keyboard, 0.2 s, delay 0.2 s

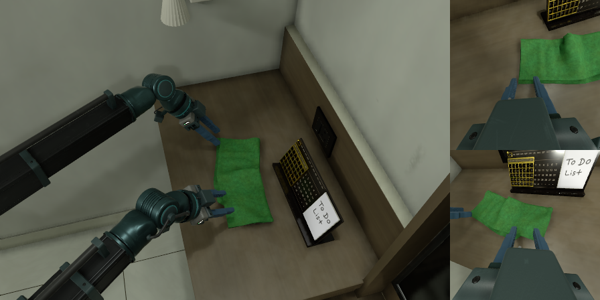R -2 847 483, 55 70 46, 43 23 -87, 36. L -29 875 719, 58 82 2, 3 0 -100, 36. Camera 1706, 0 80 61, 100 0 0

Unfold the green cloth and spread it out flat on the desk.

R> f9 s14 k5 e6 j2
